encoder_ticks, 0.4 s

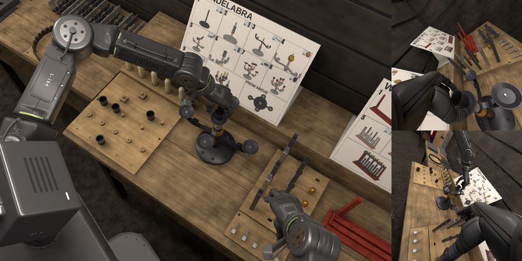R joints -40 118 44 110 130 -51 -35, 471 -225 324, 0 0 -100, 44 90 0, 81, tips 13 -10 103, 18 89 104, 3 89 105, -11 90 102, -24 88 86. L joints 109 38 -120 93 103 -36 3, 584 115 226, -1 1 -100, -69 73 2, 22, tips 13 -15 104, 14 -63 105, 5 -37 56, -8 -35 49, -18 -34 45. Torso joints 786. Base. Camera 188 -290 1190, 28 37 -89, 80 -59 1
1590,3386,2548,3299,3525,1468,1654,81,13,-10,103,18,89,104,3,89,105,-11,90,102,-24,88,86,3290,2484,683,3103,3220,1639,2077,22,13,-15,104,14,-63,105,5,-37,56,-8,-35,49,-18,-34,45,786,0,0,2048

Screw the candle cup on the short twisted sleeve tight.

1589,3385,2547,3299,3524,1469,1653,81,13,-10,103,18,89,104,3,89,105,-11,90,102,-24,88,86,3331,2394,657,3203,2799,1377,3039,23,13,-15,104,13,-63,105,5,-36,62,-8,-34,54,-17,-33,48,786,0,0,2048
